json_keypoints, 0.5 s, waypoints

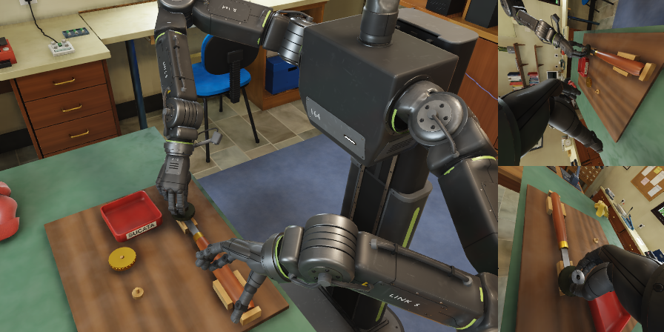R 453 -101 60, 0 -1 -100, 66 75 -1, 20, tips 13 24 104, 20 58 105, 5 56 105, -8 35 48, -18 34 44. L 515 219 178, 64 -6 -76, 9 100 0, 81, tips 13 10 103, 18 -89 104, 3 -90 105, -11 -90 102, -24 -88 86. Base. Camera 684 566 723, -41 -67 -62, -86 51 1
{"right": {"points": [453.8, -100.4, 179.6, 440.0, -116.6, 59.8, 466.5, -86.2, 59.4], "thumb": [12.9, 23.8, 104.0], "index": [19.9, 57.9, 105.2], "middle": [5.1, 55.5, 105.2], "ring": [-8.0, 34.6, 47.9], "little": [-17.8, 34.1, 43.5]}, "left": {"points": [437.8, 225.5, 269.5, 519.5, 268.6, 177.9, 510.2, 168.5, 177.7], "thumb": [12.7, 10.4, 103.3], "index": [17.7, -89.1, 104.2], "middle": [3.3, -89.5, 105.2], "ring": [-10.5, -90.1, 102.1], "little": [-23.6, -87.9, 85.7]}, "base": [0.0, 0.0, 0.000]}

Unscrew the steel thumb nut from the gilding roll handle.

{"right": {"points": [455.5, -99.9, 180.5, 452.8, -113.2, 60.6, 458.0, -88.5, 60.4], "thumb": [13.2, 34.3, 101.2], "index": [18.9, 49.9, 103.2], "middle": [5.2, 49.2, 103.1], "ring": [-9.0, 35.6, 46.9], "little": [-17.8, 35.1, 42.5]}, "left": {"points": [437.5, 226.0, 269.7, 519.3, 269.3, 178.1, 510.0, 169.1, 177.8], "thumb": [12.6, 10.3, 103.3], "index": [17.8, -89.0, 104.3]}, "base": [0.0, -0.1, 0.000]}
